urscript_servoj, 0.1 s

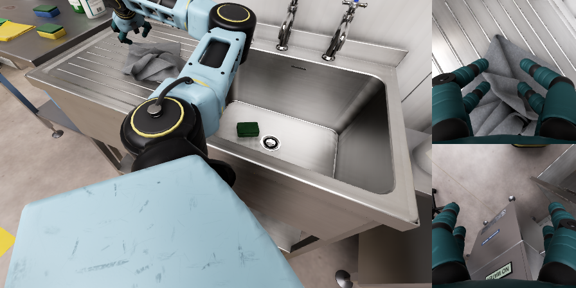R joints 144 54 -126 110 -59 91 136, 418 -242 1033, 0 0 -100, 0 100 0, 112, tips 19 -66 131, 19 66 131, -19 66 131, -19 -66 131. L joints 94 45 80 90 119 68 -124, 51 832 994, 0 68 -73, 96 20 18, 40, tips 19 28 131, 19 -28 131, -19 -28 132, -19 28 131. Torso joints 609. Camera 77 71 1300, 20 56 -80, 94 -34 0
servoj([2.5202, 0.9422, -2.1977, 1.9123, -1.0303, 1.5916, 2.3739]) # right
rq_move(0) # right
set_thumb([0.019, -0.066, 0.131]) # right
set_index([0.019, 0.066, 0.131]) # right
set_middle([-0.019, 0.066, 0.131]) # right
set_ring([-0.019, -0.066, 0.131]) # right
servoj([1.6434, 0.7800, 1.3893, 1.5729, 2.0685, 1.1783, -2.1600]) # left
rq_move(165) # left
set_thumb([0.019, 0.028, 0.131]) # left
set_index([0.019, -0.028, 0.131]) # left
set_middle([-0.019, -0.028, 0.132]) # left
set_ring([-0.019, 0.028, 0.131]) # left
set_torso([0.609])

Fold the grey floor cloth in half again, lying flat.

servoj([1.6348, 0.7906, 1.3594, 1.5011, 2.0535, 1.2181, -2.2276]) # left
rq_move(135) # left
set_thumb([0.019, 0.036, 0.131]) # left
set_index([0.019, -0.036, 0.131]) # left
set_middle([-0.019, -0.036, 0.131]) # left
set_ring([-0.019, 0.036, 0.131]) # left
